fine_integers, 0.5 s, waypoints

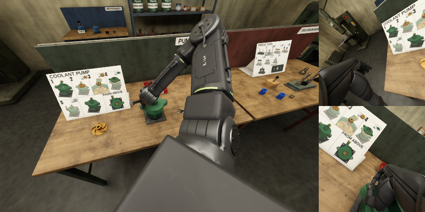R 436 -373 118, 14 5 -99, 76 -65 7, 6, tips 14 25 90, 15 51 91, 5 37 55, -8 34 50, -17 34 45. L 559 102 305, 0 0 -100, -100 0 0, 81, tips 13 10 103, 18 -89 104, 3 -90 105, -11 -90 102, -24 -88 86. Base. Head -56 48. Camera 98 -67 598, 38 -56 -74, -83 -56 0
43594,-37285,11816,28310,13187,2314,615,1413,2545,9017,1492,5146,9145,544,3695,5502,-789,3370,4993,-1732,3390,4455,55858,10224,30518,22210,-22212,-33,8060,1264,1034,10330,1775,-8906,10425,332,-8956,10524,-1056,-9010,10210,-2368,-8789,8573,0,0,0,-9704,8300

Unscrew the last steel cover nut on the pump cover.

43917,-37151,11871,16309,26387,983,0,1524,3436,8602,1605,4296,8693,544,3795,5302,-888,3468,4828,-1768,3505,4297,55911,10205,30511,22210,-22207,-54,8060,1264,1034,10330,1775,-8906,10425,332,-8956,10524,-1056,-9010,10210,-2368,-8789,8573,1,7,6,-9685,8296
